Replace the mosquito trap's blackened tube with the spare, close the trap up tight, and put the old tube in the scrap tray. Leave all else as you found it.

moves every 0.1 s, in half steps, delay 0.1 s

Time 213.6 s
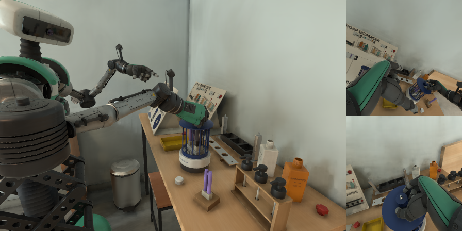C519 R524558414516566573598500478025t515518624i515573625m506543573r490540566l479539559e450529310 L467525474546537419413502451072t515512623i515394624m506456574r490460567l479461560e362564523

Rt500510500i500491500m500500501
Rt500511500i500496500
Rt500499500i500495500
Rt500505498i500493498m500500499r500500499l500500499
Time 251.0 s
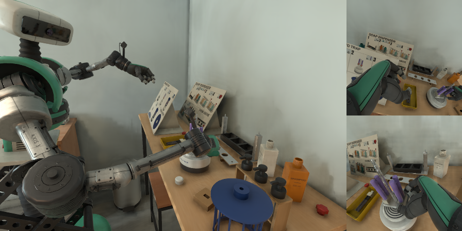C519 R527586409471565570592498540015t517525624i516567625m507545562r490543556l478542551e448561321 L470531477552564443426500433017t515475624i516431625m507457574r490460566l478461560e359522535

R500492500
R500488500
R500488500
hold
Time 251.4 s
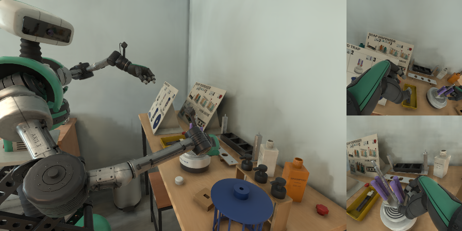C519 R527585409470566569591499540015t515525624i516567625m507545562r490543556l478542551e448560320 L471532477552564443426500433017t515475624i516431625m507457574r490460566l478461560e359522535

hold
hold
R499498498t503516496i502484495
R499502498t503512497i502488496
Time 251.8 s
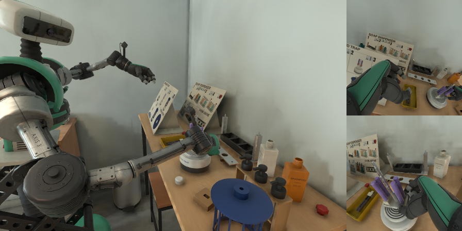C519 R528585409470566569592499540015t514526624i515567625m507545562r490543556l478542551e448560320 L471532477552564443426500433017t515475624i516431625m507457574r490460566l478461560e359522535

R498502499t501504499i501496499
Rt499500500i500501500
Rt499498500i500501500
R499498498t500498500i500501500
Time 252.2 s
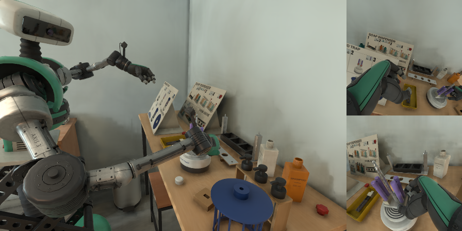C519 R528585409470565570592499540018t514524624i515570625m507545562r490543556l478542551e448560320 L471531477552564443426500433017t515475624i516431625m507457574r490460566l478461560e359522535

R501488496t500497500i500501500
R502472493t500494500i500506500m500499502r500499501l500499501
R504452484t501495500i500507500m500499506r500499502l500500503
R507440471500504500500t501498500i500503500r500500505l500499503
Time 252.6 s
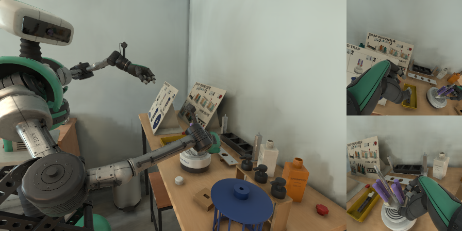C519 R528581408470565570591499540024t514520624i515573626m507544563r490542556l478541552e449559320 L471532477552564443426500433017t515475624i516431625m507457574r490460566l478461560e359522535

R508446442500514500500t501495501i500505500m500500506r500499504l501498506e484454455
R506462420500524500500t501493501i500506500m499500506r500499507
R503478418500524500500t500493500m499500505l500500503
R503488433500520500500r500499504l500500502
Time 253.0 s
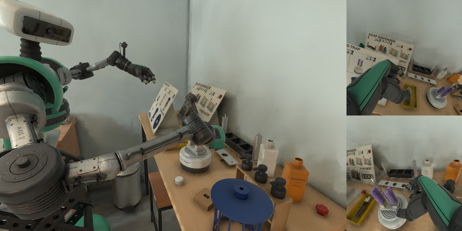C519 R530572396479566572596499529033t515514625i515580626m506544572r490541563l478539558e445551312 L471532477552564443426500433017t515475624i516431625m507457574r490460566l478461560e359522535

R503492441500518500500m500500502e475436461
R504492445500516500500e472444466
R503492441500518500500l501500501e469480475
R501494434501520502500e458526482
